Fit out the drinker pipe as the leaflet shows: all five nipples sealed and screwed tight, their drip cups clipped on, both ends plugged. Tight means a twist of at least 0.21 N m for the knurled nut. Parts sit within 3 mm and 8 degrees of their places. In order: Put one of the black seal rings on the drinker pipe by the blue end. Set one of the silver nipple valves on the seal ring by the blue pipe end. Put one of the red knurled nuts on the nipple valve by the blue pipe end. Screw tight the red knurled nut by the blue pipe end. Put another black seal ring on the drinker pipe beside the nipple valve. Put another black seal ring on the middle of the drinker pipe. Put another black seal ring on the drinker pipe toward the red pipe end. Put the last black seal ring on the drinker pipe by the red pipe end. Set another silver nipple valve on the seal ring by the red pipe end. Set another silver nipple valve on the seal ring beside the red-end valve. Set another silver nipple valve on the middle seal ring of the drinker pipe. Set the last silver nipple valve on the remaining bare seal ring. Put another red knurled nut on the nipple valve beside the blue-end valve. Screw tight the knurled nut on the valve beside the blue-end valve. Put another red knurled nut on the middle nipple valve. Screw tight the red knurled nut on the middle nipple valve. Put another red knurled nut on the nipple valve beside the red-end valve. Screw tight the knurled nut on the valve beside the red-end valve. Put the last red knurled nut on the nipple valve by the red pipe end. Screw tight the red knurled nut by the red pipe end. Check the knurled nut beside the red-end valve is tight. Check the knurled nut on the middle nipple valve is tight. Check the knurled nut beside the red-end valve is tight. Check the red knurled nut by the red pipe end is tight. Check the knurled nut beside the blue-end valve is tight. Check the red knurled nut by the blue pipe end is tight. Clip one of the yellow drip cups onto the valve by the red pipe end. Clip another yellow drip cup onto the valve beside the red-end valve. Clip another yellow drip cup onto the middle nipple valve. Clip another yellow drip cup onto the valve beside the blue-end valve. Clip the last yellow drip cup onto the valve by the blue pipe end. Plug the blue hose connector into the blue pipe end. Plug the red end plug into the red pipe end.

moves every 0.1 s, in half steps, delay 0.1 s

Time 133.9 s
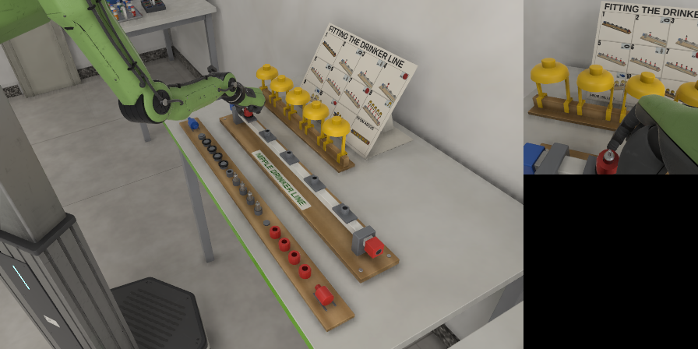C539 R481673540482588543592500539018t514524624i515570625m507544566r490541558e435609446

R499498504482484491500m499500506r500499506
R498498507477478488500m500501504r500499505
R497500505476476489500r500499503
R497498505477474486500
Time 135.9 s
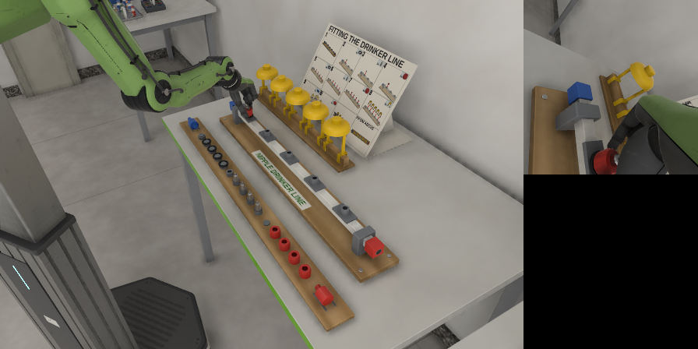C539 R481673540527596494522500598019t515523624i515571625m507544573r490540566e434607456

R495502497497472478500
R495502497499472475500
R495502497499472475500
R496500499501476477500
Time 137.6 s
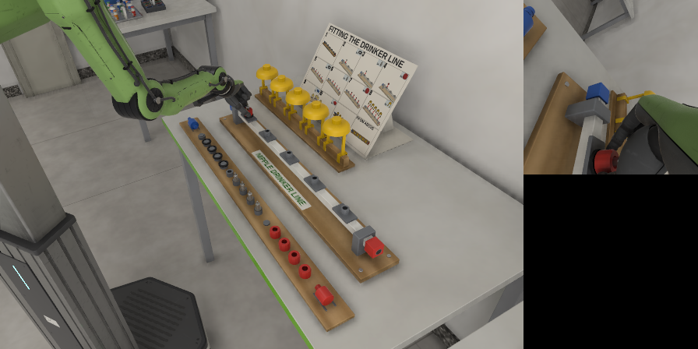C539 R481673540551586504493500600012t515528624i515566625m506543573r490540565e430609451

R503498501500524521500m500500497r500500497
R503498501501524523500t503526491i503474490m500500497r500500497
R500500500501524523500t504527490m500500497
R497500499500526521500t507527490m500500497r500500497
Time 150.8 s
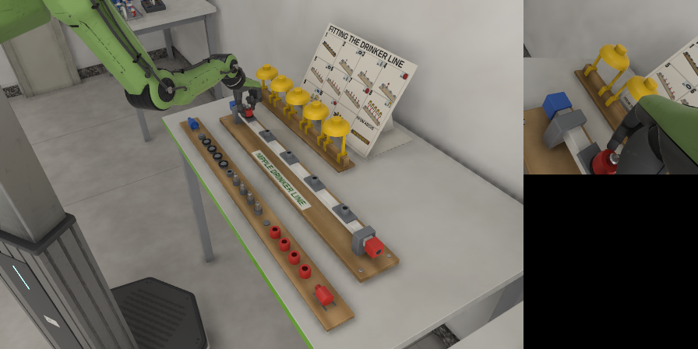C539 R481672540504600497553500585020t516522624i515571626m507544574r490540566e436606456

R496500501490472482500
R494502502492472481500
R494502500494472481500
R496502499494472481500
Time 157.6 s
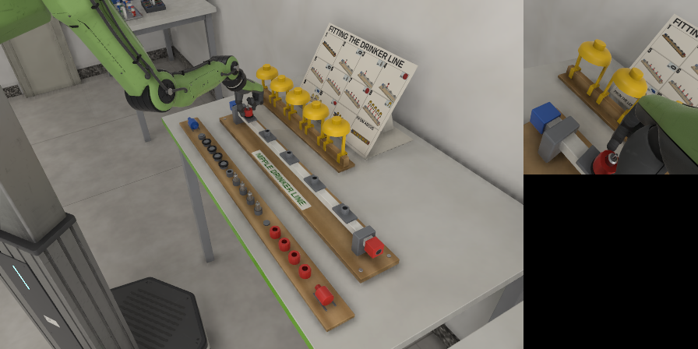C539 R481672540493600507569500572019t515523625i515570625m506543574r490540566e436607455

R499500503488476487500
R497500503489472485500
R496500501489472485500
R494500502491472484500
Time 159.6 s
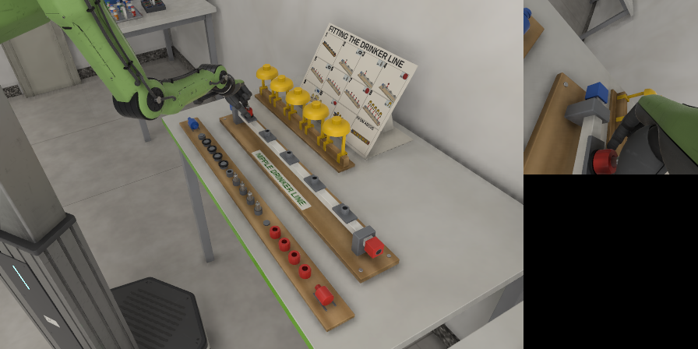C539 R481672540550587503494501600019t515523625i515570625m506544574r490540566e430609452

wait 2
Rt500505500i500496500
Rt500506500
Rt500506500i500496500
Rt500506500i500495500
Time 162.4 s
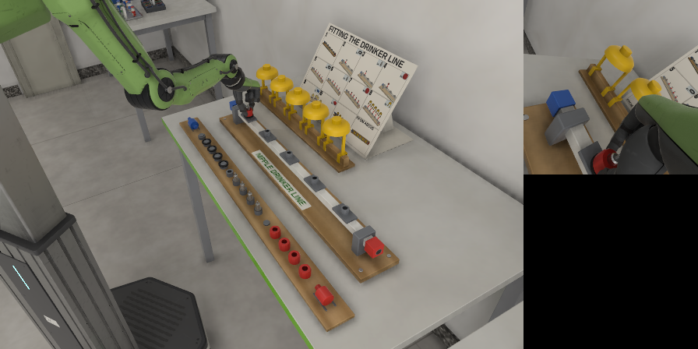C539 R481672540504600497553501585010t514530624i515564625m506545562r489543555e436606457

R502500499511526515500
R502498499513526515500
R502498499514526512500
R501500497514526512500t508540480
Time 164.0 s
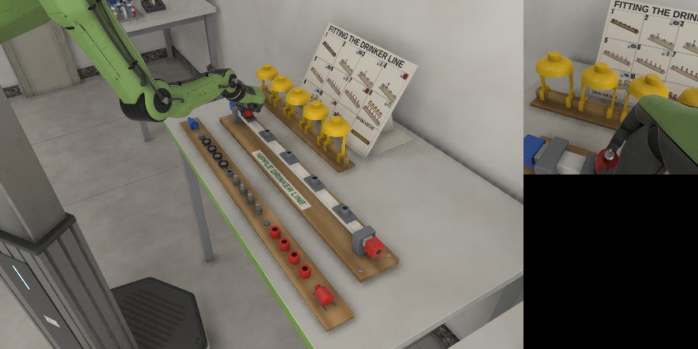C539 R481673539482591536590500544010t515530624i515564625m506545562r489543555e435609448

hold
Rt506532487i505472488
Rt502511497i502490497
Rt500499500i500501500
Rt500498500i500502500
Rt500498500i500503500
Rt500497500i499504500
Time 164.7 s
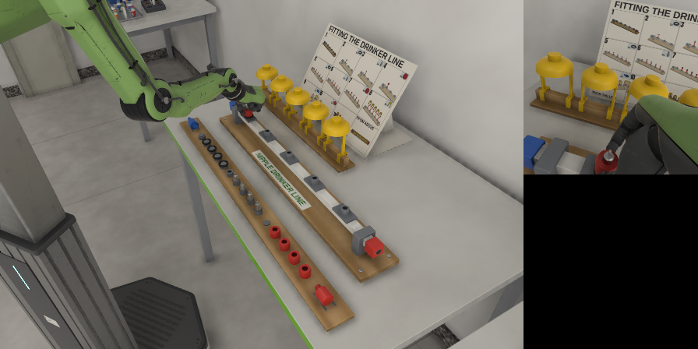C539 R481672540482591536590500544014t514526625i516566625m506545562r489543555e435608448

Rt500494499i499505500m500499505r500498505
Rt501496499i500502500m500499506r501499505
Rm500500507r501499505
Rt500501500m500500506r500499506
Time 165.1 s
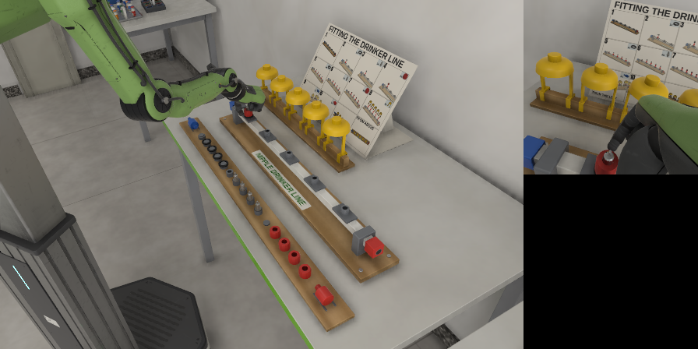C539 R481672540482591536590500544021t515522624i515571625m506544567r490541560e435608448

Rm500500505r500499505
R499500503492492496500
R499500504484484490500m500500502r500500502
R500498506479476488500r500500501
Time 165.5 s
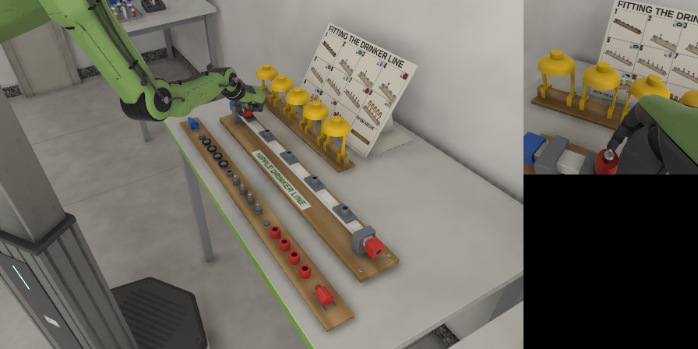C539 R481672540483593533588500547019t515523624i515571625m506544573r490540565e435608448

R497498505477474486500
R497498505479472486500
R497498505481472487500
R497498505483472486500
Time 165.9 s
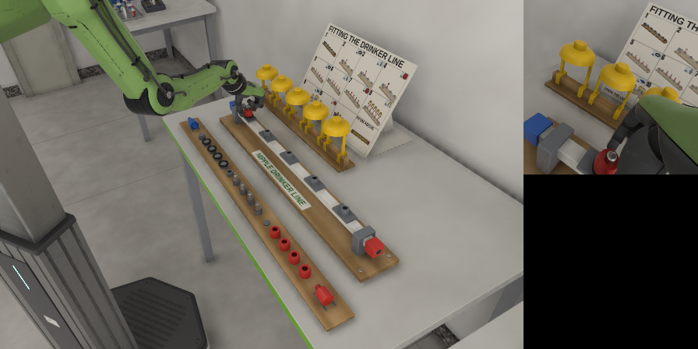C539 R481672540488598515578500562019t515523624i515570625m506544574r490540566e436607452

R497500503485472486500
R497500503485470484500
R497500503486470483500
R497500503486470483500
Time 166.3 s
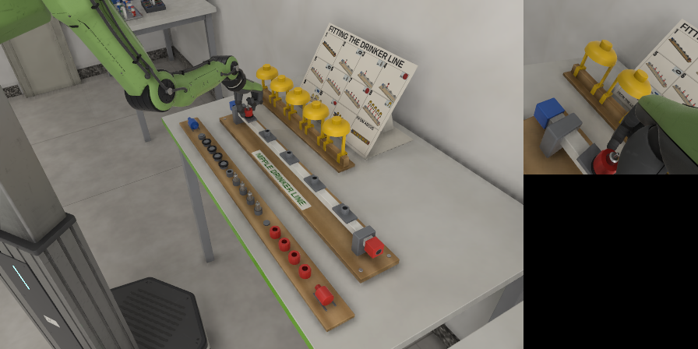C539 R481672540497600503564500577019t515523624i515571625m506544574r490540566e436607455

R494500502488470483500
R494498502490470482500
R496500501490470482500
R496500501490470482500
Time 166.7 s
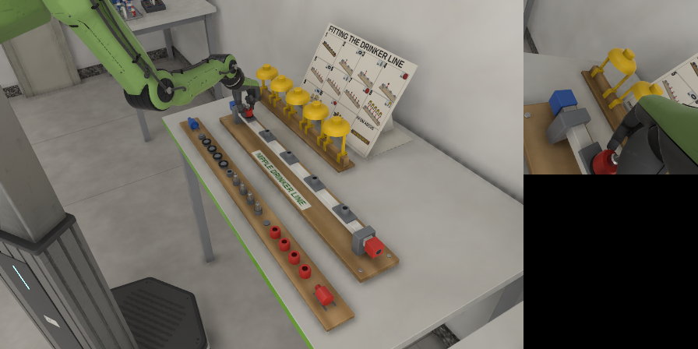C539 R481672540509599495546500589019t515523624i515570625m506544574r490540566e436607456

R496502501492470481500
R496502499494470481500
R495502497494470479500
R496500499495470478500
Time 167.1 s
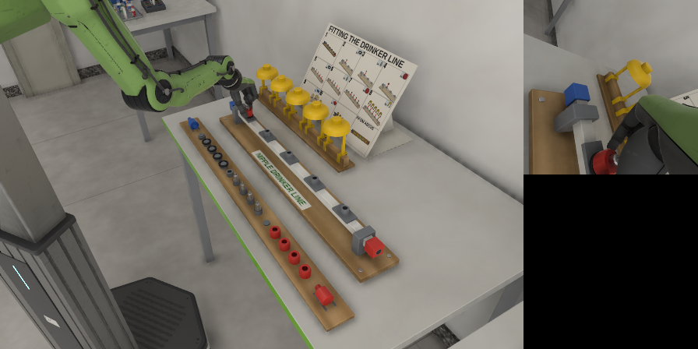C539 R481672540524597493526500597019t515523624i515570625m506544574r490540566e434607456

R496500499497472478500
R496502499497472478500
R495502497497472478500
R495502497499476477500
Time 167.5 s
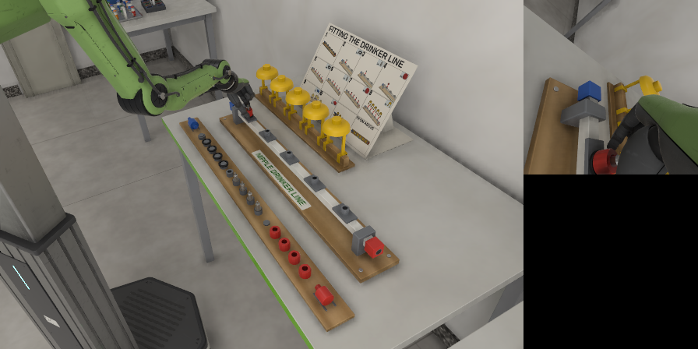C539 R481672540540592497505501600019t515523624i515571625m506544574r490540566e432608454

R495502497500480481500
R497502499501488489500
R498500501501496496500
R500500500
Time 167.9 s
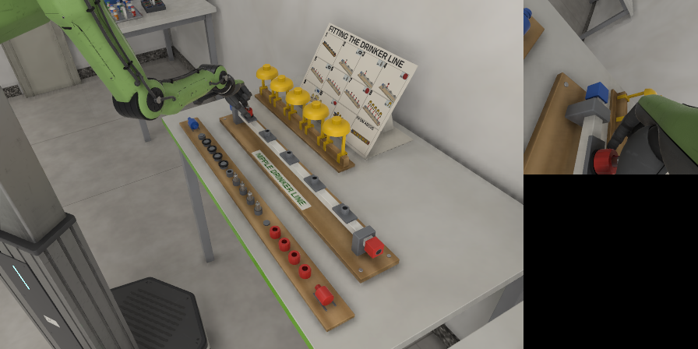C539 R481672540550586503493501600019t515523624i515571625m506544574r490540566e430609452

hold
Rt500503500i499497500
Rt500504500i499496500
Ri500496500
Rt500503500i500501500
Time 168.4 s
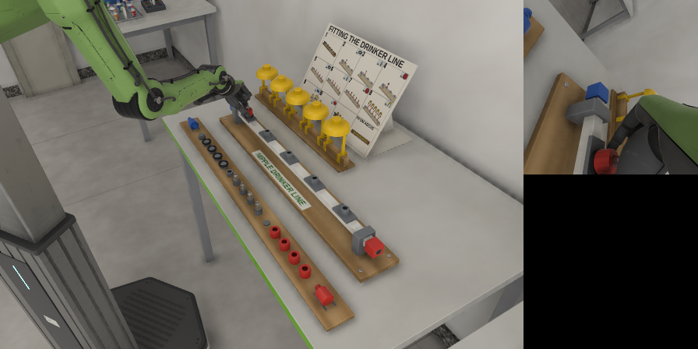C539 R481672539550586503493500600016t515525624i515569625m507544574r490540566e430609451

Rt500503500i500501500
Rt500503500
Rt501506498i501491498
Rt502521493i504476492m500500497r500500497
Rt504534485i506464484
Rt505537483i507462482m500500497r500500497
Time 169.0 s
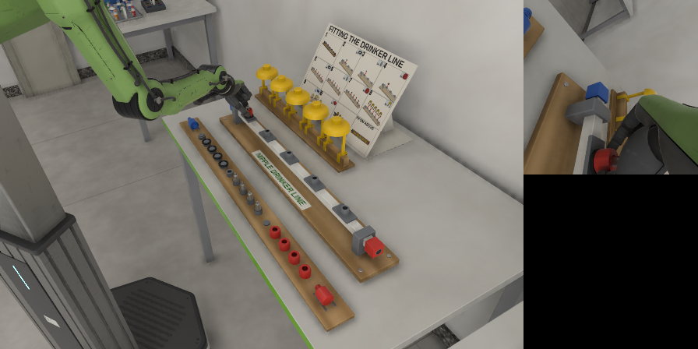C539 R481673539550586503494500600011t515529624i515567625m507544573r490540565e430609451

Rt505537482m500500497r500500497
R500498500500506506500m500500497
R501498502500514513500t505537482m500500497r500500497
R503496503500520519500m500500497r500501497
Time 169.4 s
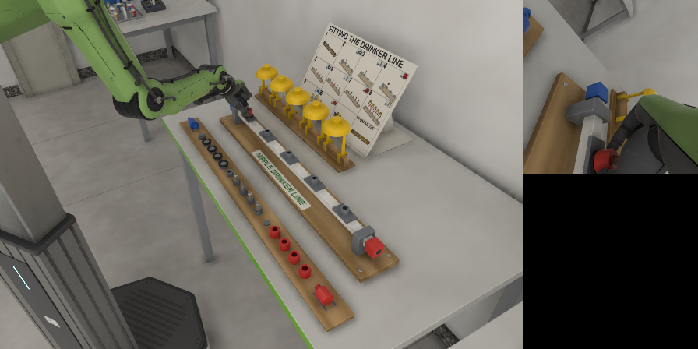C539 R481673540549587502495500600009t515530623i515566625m507544569r490540561e430609452

R503496503500522521500
R503496503502524520500m500500497r500501497
R504496501502524520500
R504496501504526520500
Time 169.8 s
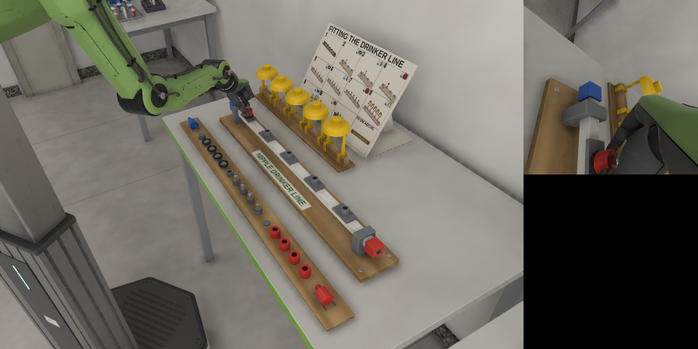C539 R481673540536593496510500599010t513530624i515565624m507544566r490541558e432608454

R504496501503526518500m500501498r500501499
R504498501503526518500
R504498501505526517500
R504498501507526517500t508538481r500501500
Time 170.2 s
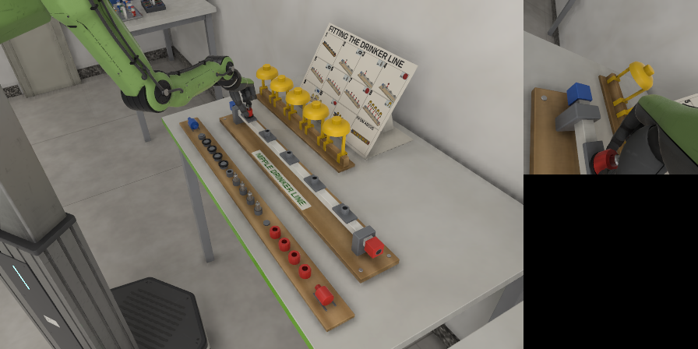C539 R481673540522597493528501596010t513530624i515565624m507545563r490542556e434607456

R504498501507526517500
R504498501507526517500
R503498501507526517500
R502498499509526516500
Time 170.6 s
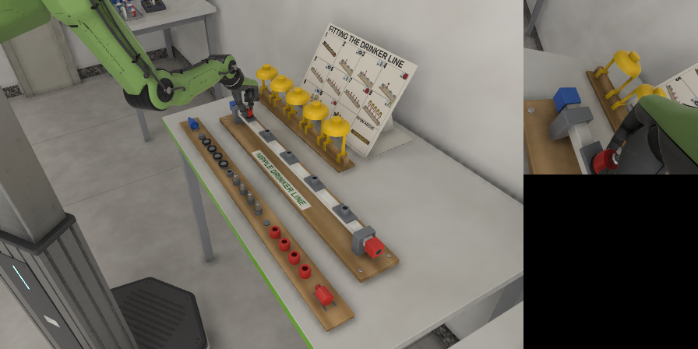C539 R481672540509599495545500589010t514530624i515565624m507545563r490543556e436607457

R502498499511526515500
R502498499510526514500
R504498499510526514500
R504498499513526515500
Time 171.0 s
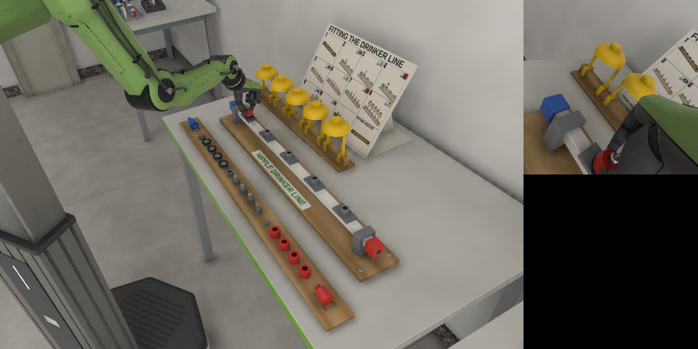C539 R481672540498600501561500579010t514530624i515565624m507545563r490543556e436607456

R503498497512526513500
R503500497514526512500
R503500497514526512500
R501500497517524514500
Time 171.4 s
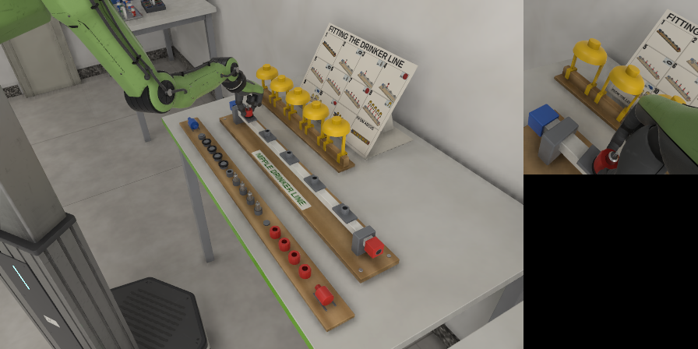C539 R481673540490599511575500567010t514530624i515564624m507545563r490543556e436607454

R501500497517524514500
R501500497518524511500t508538481i507466483
R501500497518522511500
R501500497518518509500
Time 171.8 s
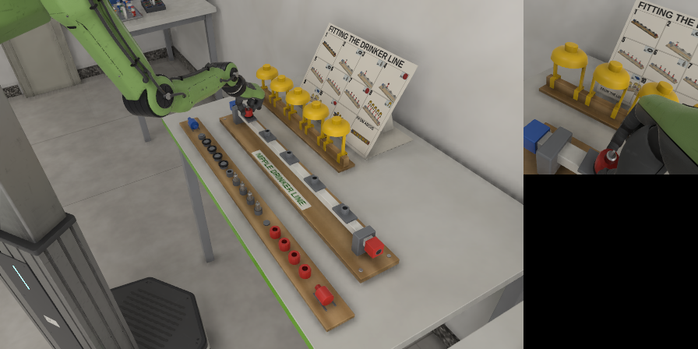C539 R481673540484595525585500553010t515530624i515564624m507545563r490543556e436608451

R499500498515514508500
hold
R500498500503504501500
hold
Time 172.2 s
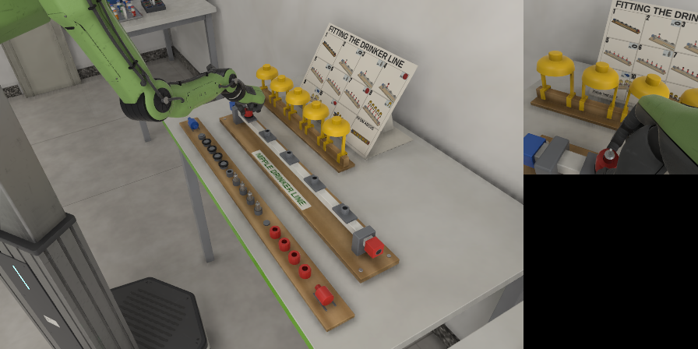C539 R481673539482592536590500544010t516530624i515564624m507545563r490543556e435608448

hold
R501498502500500500500t504530488i505473489
Rt501511497i501491497
Rt500499500i500501500
Rt501498500i500502500
Rt501498499i500503500
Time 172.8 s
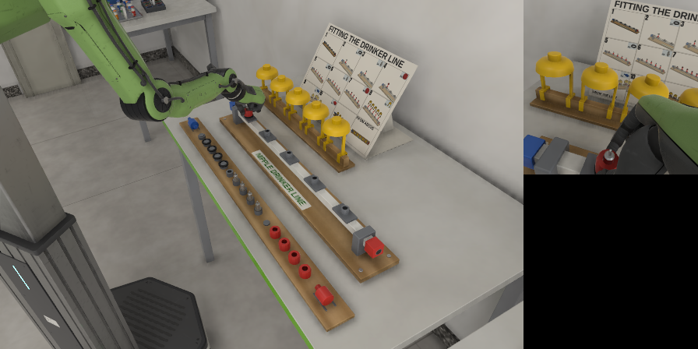C539 R481672540482591536590500544012t515528624i515565624m507545563r490543556e435608448

Rt501498499i500504500
R497502499i500502500
Rt500499500i500499500
Rt500497500i500499500m500499504r500499503
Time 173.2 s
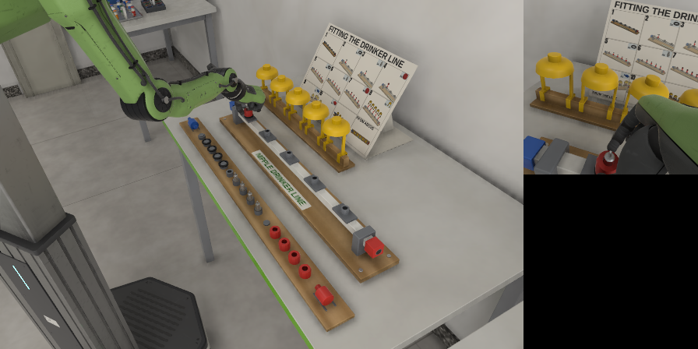C539 R481672540482591537590500544017t516525623i515569624m507545563r490543556e435608448

R498500501492492496500t499498501i500501501m500498507r500499505
R499498503482484491500i500502501m500498507r500499505
R499498504479476488500i500502501m499500506r500499505
R497498505479474486500i500501500m500500502r500499504
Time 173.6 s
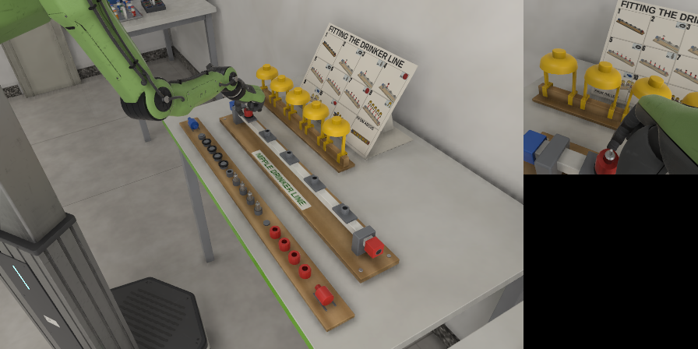C539 R481672539483594531588500548019t515522624i515570625m507543569r490542560e436608449

R497500505479472486500m500500502r500498504
R497498505481472485500m500500502
R497498505483472486500
R497500503483472486500m500501502
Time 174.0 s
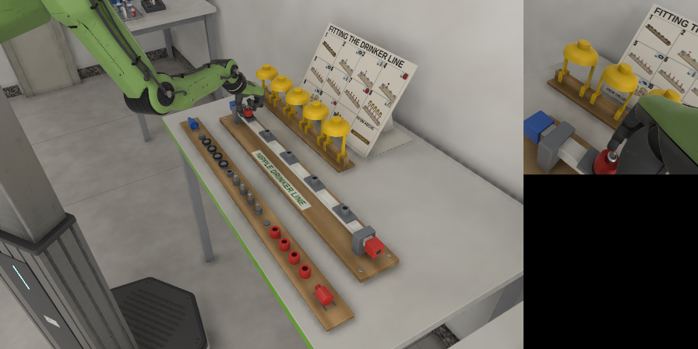C539 R481672540489598514577500564019t515522624i515571625m507543572r490540565e436607453

R497500503485470484500
R497500503486470483500
R496500501488470483500
R496500501488470483500
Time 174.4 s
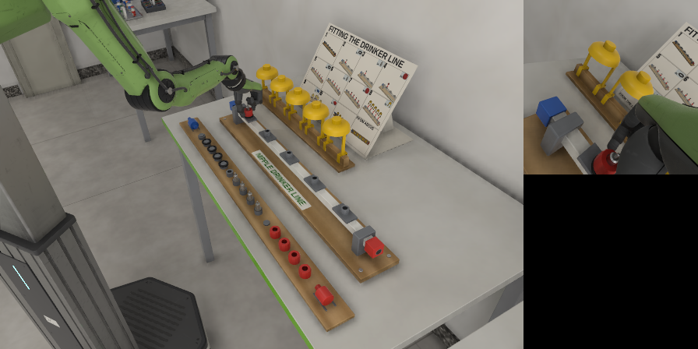C539 R481672540498600501561500579020t515522624i515571625m507543574r490540566e436607456

R496500501488470483500
R497500503490470482500
R494500502492470481500
R494500502492470481500
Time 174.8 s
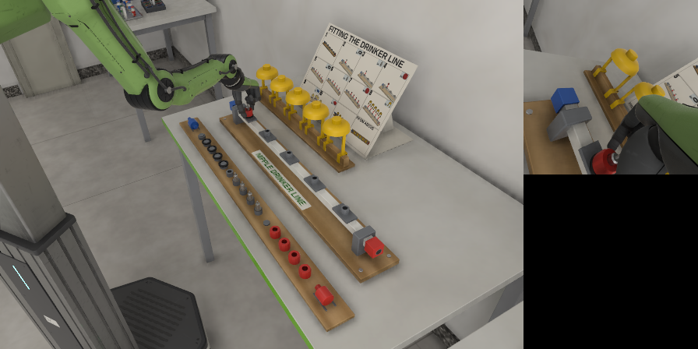C539 R481672540511599494543500590020t515522624i515571625m507543574r490540566e435607457

R496500499494470481500
R496502499494470479500
R495502497495472478500
R496500499495472478500
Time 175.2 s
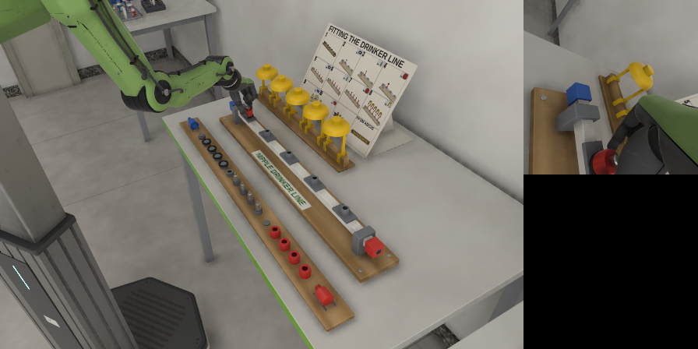C539 R481672540526596494523500597020t515522624i515571625m507543574r490540566e434607456

R496502499497472478500
R496502499499472477500
R495502497499476477500
R496500499500480481500
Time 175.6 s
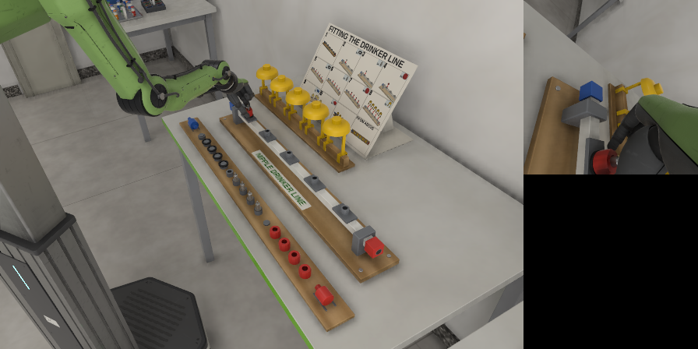C539 R481673540542591498503500600020t515522624i515571625m507543574r490540566e432608453

R497502499501488489500
R498500501501496496500
R500500500
hold
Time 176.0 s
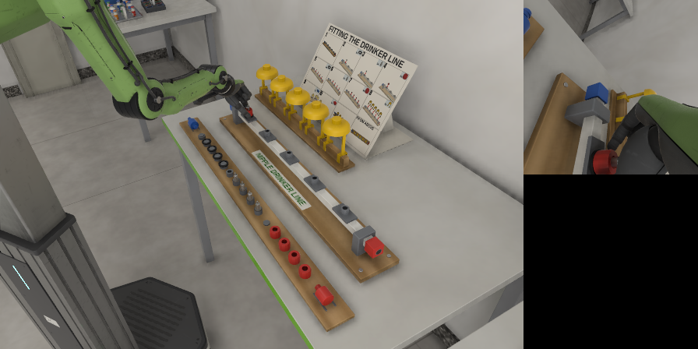C539 R481672540550586503493500600020t515522624i515571625m507543574r490540566e430609452

Rt500504500i500496500
Rt500505500i500495500
Rt500505500i500495500
Rt500504500
Rt500501500
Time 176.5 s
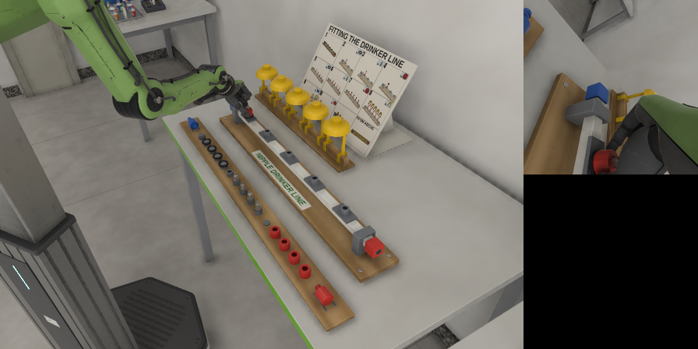C539 R481672540550586503493500600014t515527624i515567626m507543574r490540566e430609451

R501498502500506506500t501515496i502483495m500500498r500501499
R503498501500514513500t503530488i505469487m500500497r500500497
R503498501500520519500t505539481i508461480m500500497r500500497
R503498501500522521500m500500497r500500497
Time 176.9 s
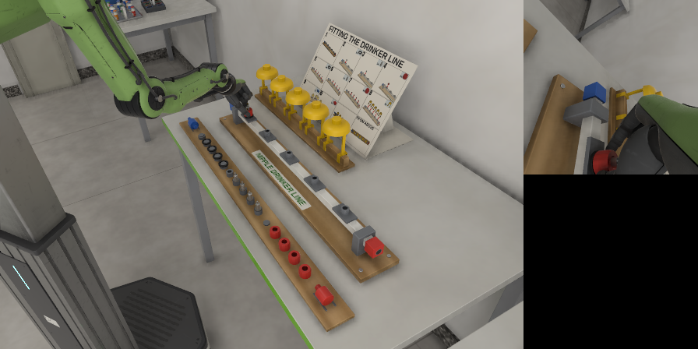C539 R481672540545589500499500600010t515529624i517565625m507544572r490540564e431609452

R503498501500524521500t505538482m500500497r500500497
R503498501502526520500i508462480m500500497r500500497
R503498501504526520500m500500497r500501497
R504498501503526518500
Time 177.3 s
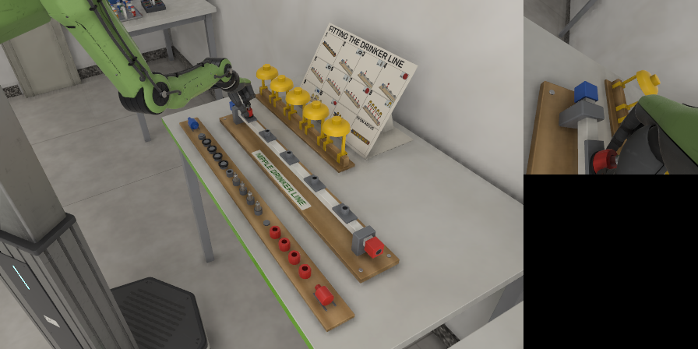C539 R481673540531595494517500599010t515530624i515565625m507544568r490540560e433608455

R504498501503526518500m500500497r500501497
R504498501505526517500
R504498501507526517500m500500497r500501498
R504498501507526517500
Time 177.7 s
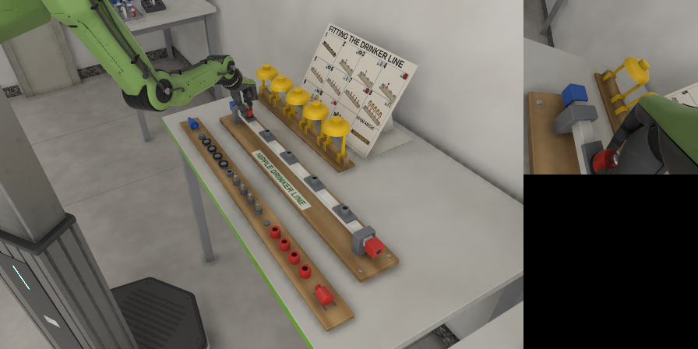C539 R481673540517598493534500594010t516530624i515565625m507544565r490542557e435607456

R503498501507526517500
R502498499509526516500m500501499r500501500
R504498499509526516500
R504498499509526516500
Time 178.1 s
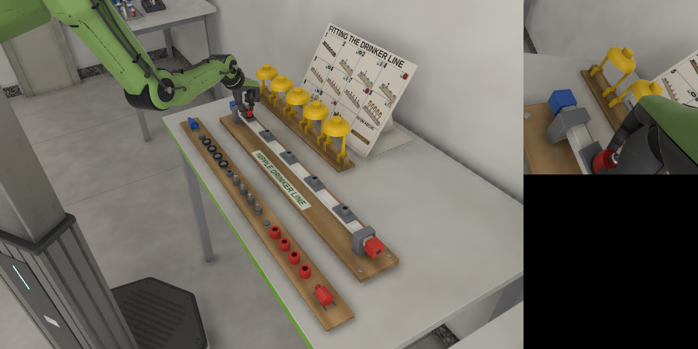C539 R481673540505600497551500586010t516530624i515565625m507544563r490543556e436606457

R502498499510526514500
R502500499512526513500
R501500497513526515500
R501498497513526515500
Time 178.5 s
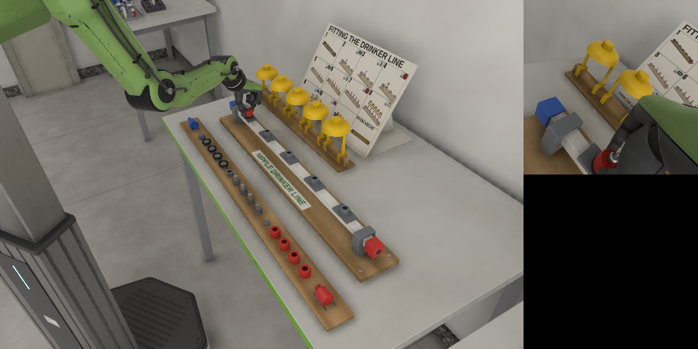C539 R481673540495600504566500575010t516530624i515564625m507545563r490543556e436607455

R502498499514526512500
R501498497514524512500
R501498497516524512500
R501500497519524513500
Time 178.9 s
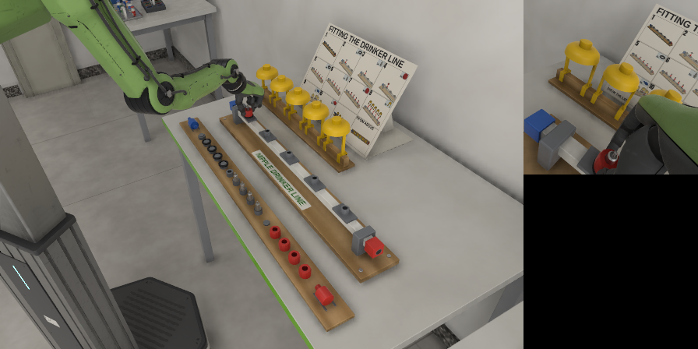C539 R481673540487598516579500562010t515530624i515564625m507545563r490543556e436607453

R501500497519524513500
R501500497518522511500
R501500497518518509500
R501500497515514508500
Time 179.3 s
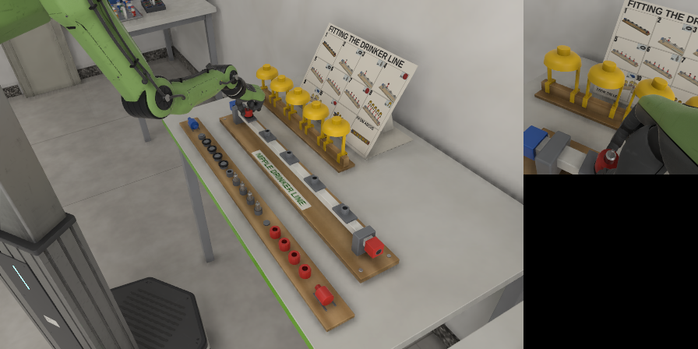C539 R481673540483594531588500548010t515529624i515564625m507545563r490543556e436608450

hold
R500498500503504501500
hold
hold
